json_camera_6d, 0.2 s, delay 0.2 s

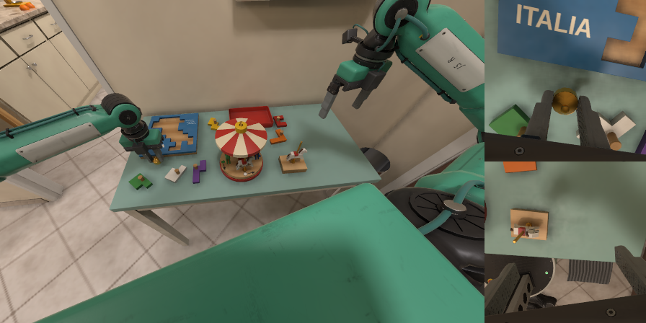R 278 -150 456, 0 60 80, 93 -29 22, 110. L -319 -11 596, 0 59 81, 99 -11 8, 28. Camera 517, 0 -59 -80
{"right": {"position": [0.278, -0.150, 0.456], "rotation": [-0.367, -0.748, 0.553, 0.930, -0.294, 0.219], "gripper": 0.110}, "left": {"position": [-0.319, -0.011, 0.596], "rotation": [-0.133, -0.800, 0.586, 0.991, -0.106, 0.080], "gripper": 0.028}}

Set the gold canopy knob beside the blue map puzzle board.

{"right": {"position": [0.279, -0.150, 0.456], "rotation": [-0.367, -0.748, 0.552, 0.930, -0.295, 0.218], "gripper": 0.110}, "left": {"position": [-0.319, -0.004, 0.604], "rotation": [-0.124, -0.800, 0.587, 0.992, -0.099, 0.076], "gripper": 0.018}}
